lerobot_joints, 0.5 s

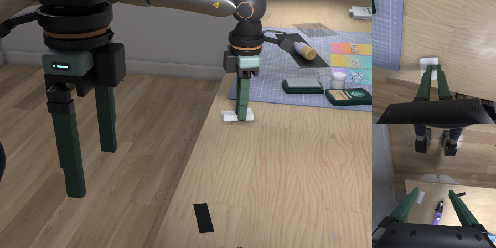R joints 105 15 -87 104 -74 92 -90, 347 -2 950, 0 0 -100, 0 100 0, 80. L joints 68 67 -73 72 -99 85 25, 455 500 779, -2 4 -100, 34 -94 -4, 13. Torso joints 258. Camera 548 -410 1231, -20 86 -47, 97 23 -1
{"right_j1.pos": 105.0, "right_j2.pos": 14.6, "right_j3.pos": -87.4, "right_j4.pos": 104.3, "right_j5.pos": -74.4, "right_j6.pos": 92.4, "right_j7.pos": -89.5, "right_grip.pos": 100, "left_j1.pos": 67.8, "left_j2.pos": 66.8, "left_j3.pos": -73.3, "left_j4.pos": 72.3, "left_j5.pos": -99.0, "left_j6.pos": 85.2, "left_j7.pos": 24.6, "left_grip.pos": 16, "t1.pos": 257.9}

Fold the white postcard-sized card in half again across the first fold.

{"right_j1.pos": 104.9, "right_j2.pos": 14.5, "right_j3.pos": -87.5, "right_j4.pos": 104.1, "right_j5.pos": -74.5, "right_j6.pos": 92.4, "right_j7.pos": -89.7, "right_grip.pos": 100, "left_j1.pos": 68.8, "left_j2.pos": 60.9, "left_j3.pos": -73.5, "left_j4.pos": 68.8, "left_j5.pos": -100.4, "left_j6.pos": 85.7, "left_j7.pos": 26.7, "left_grip.pos": 12, "t1.pos": 257.8}
